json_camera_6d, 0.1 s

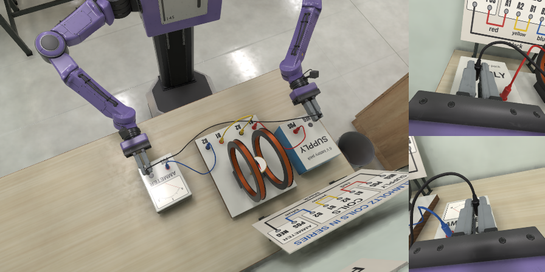R -200 120 951, 43 88 -20, -90 39 -19, 11. L 419 -74 1024, 40 89 -20, -91 37 -18, 11. Base. Camera 1059, 4 -37 -93
{"right": {"position": [-0.200, 0.120, 0.951], "rotation": [0.092, -0.263, -0.961, -0.899, 0.393, -0.193], "gripper": 0.011}, "left": {"position": [0.419, -0.074, 1.024], "rotation": [0.083, -0.257, -0.963, -0.914, 0.366, -0.177], "gripper": 0.011}, "base": [0.000, 0.000, 0.000]}

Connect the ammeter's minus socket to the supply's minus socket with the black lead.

{"right": {"position": [-0.199, 0.125, 0.969], "rotation": [0.083, -0.267, -0.960, -0.900, 0.393, -0.187], "gripper": 0.000}, "left": {"position": [0.418, -0.066, 1.040], "rotation": [0.085, -0.269, -0.959, -0.910, 0.371, -0.185], "gripper": 0.000}, "base": [0.000, 0.000, 0.000]}
